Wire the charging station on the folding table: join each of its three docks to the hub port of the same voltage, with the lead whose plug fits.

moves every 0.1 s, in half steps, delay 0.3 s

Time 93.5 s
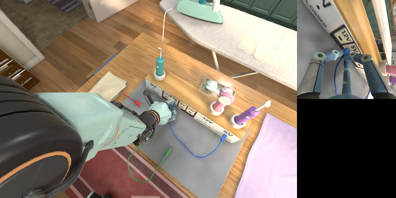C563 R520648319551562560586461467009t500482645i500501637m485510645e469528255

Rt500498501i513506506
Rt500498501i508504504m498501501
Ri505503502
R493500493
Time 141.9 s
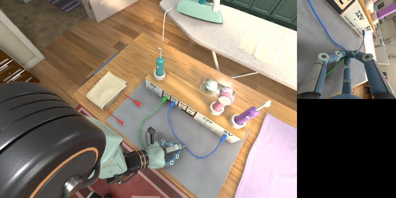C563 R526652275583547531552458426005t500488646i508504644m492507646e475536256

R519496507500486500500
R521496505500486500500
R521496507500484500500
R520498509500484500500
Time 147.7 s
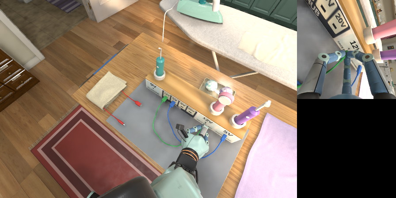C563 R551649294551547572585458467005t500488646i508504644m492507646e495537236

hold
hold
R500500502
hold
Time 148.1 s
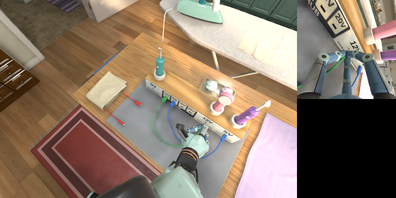C563 R552650294551547572585458467005t500488646i508504644m492507646e495538236

R503500504
hold
hold
R500500502
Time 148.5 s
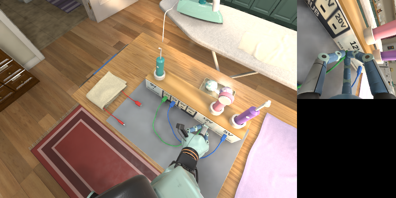C563 R552650295551547572585458467005t500488646i508504644m492507646e495538236

R501500504m503499498
hold
Rm502497498
hold
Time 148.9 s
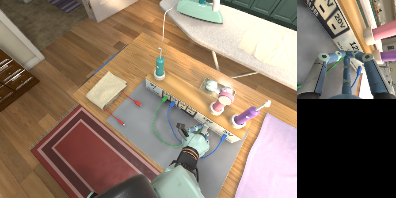C563 R552650295551547572585458467005t500489646i508504644m492506646e495538236

R500500500
Rm501499500
hold
hold
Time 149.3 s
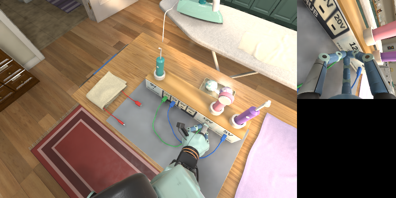C563 R552650295551547572585458467002t500490645i508504644m493505644e495538236

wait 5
Rt500499501i501501501m499500500
Rt500495501i505503502m495502501
Rt500492501i507504502m492504501
Rt500493501i507504502m492504502
hold
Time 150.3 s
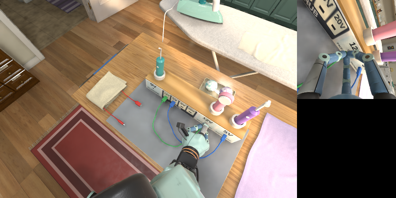C563 R552650295551547572585458467005t500489646i509505645m492505645e495538236

hold
Rm499501500
hold
hold
hold
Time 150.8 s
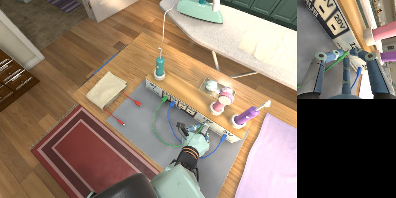C563 R552650295551547572585458467021t500482647i516509647m484509647e495538236

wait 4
R498502500504502497500
R496504499505504495500
R494504499505504493500
R496506499505506493500
R498508498505506493500
R498508498505504493500
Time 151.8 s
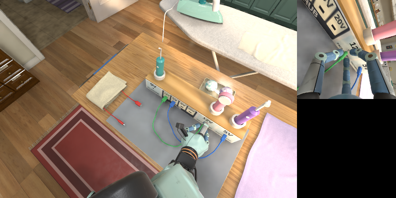C563 R552650295554544572583457464021t500482647i516509647m484509647e495540237

R498506498505504493500
R497506496503504495500
R498506498503504495500
R498506498505506495500
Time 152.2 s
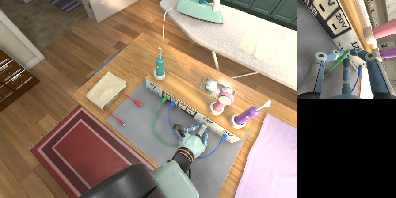C563 R551651295558539572580455460021t500482647i516509647m484509647e495543239

R498504498503504495500
R500502500
hold
hold
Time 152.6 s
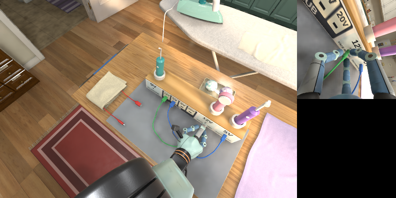C563 R551652294562535570576453456021t500482647i516509647m484509647e495546241

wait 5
Rt500503500i497498500m503498500
Rt500504498i494497497m505497497
R498502502t500503500i497499500m502499500
Rt500505498i493496497m506496497
Rt500500501i501501501m499500501
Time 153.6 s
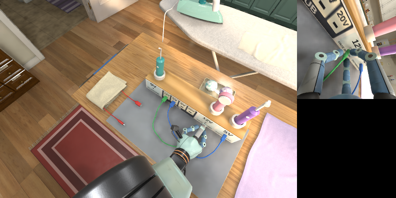C563 R551652294562534570576453455018t500483647i515508647m485508647e495546241

Rt500504498i494497497m505497497
Rt500508496i489494494m511494494
Rt500514492i482489488m518490489
R502500502t500514492m517490489
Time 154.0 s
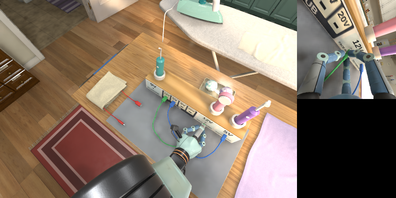C563 R551653295562534570576453455011t500486646i511507646m488507645e495547241

Ri483490488
Rt500513493
hold
hold
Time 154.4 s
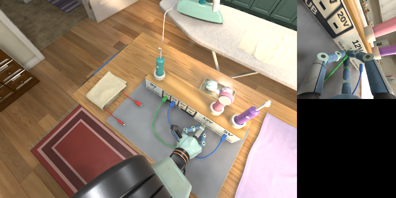C563 R551652295562534570576453455006t500488645i509505645m491505644e495546241

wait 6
R502500500496496503500
R502498500495494505500
R502496500493492507500
R502496500493492507500
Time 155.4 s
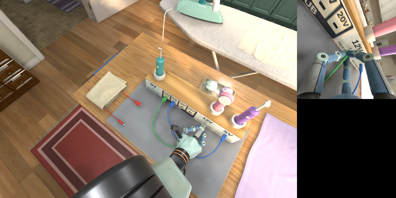C563 R551652295562534571576453456006t500488645i509505645m491505644e495546240

R504496499493494505500
R504496499493494505500
hold
hold
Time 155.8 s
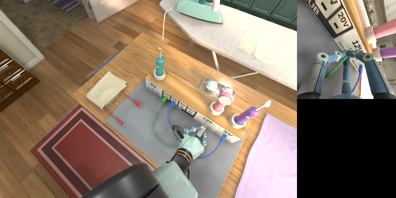C563 R551652294557540572580454462006t500488645i509505644m491505644e495542238

hold
hold
hold
hold
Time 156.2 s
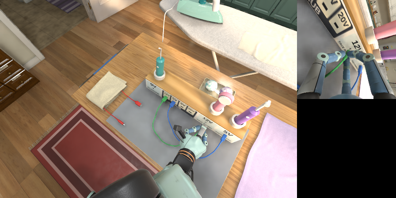C563 R551651294555542572582455465006t500488645i509505644m491505644e496541237

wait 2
Rt500515492i482489487m517488488
R502500500t500516491i480487485m519487486
R504498497
hold
R502500502t500517490i480488485
hold
R502502502
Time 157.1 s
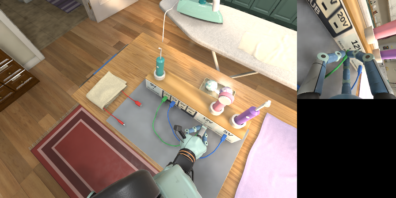C563 R551651294555542572582455465005t500488645i508504644m491505644e496541237

R505502503
hold
hold
R505502505
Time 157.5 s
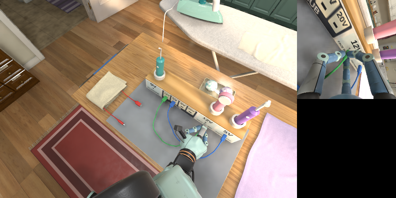C563 R551651294555542572582455465005t500488645i508505644m491505644e496541237

hold
R505502505
R507502507
hold
R500502500
hold
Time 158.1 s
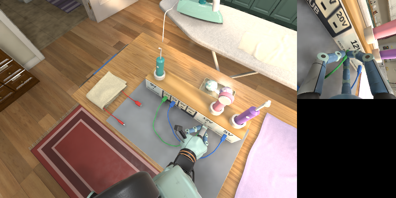C563 R552651294554542572582455465005t500488645i508504644m491505644e496541237

R497504496
hold
hold
R500502500
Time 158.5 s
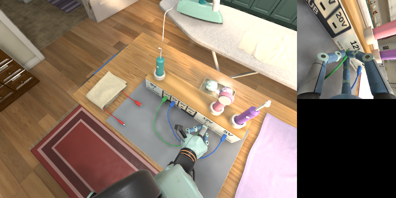C563 R552651294555542572582455465005t500488645i508505644m491505644e496541237

hold
Ri481488486m519486486
R502504502
hold
R503502504
hold
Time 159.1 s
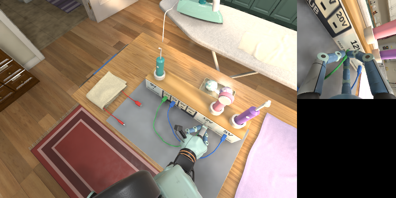C563 R552651294555542572582455465005t500488645i508504644m491505644e496541237

R503502506
hold
R505504505
hold
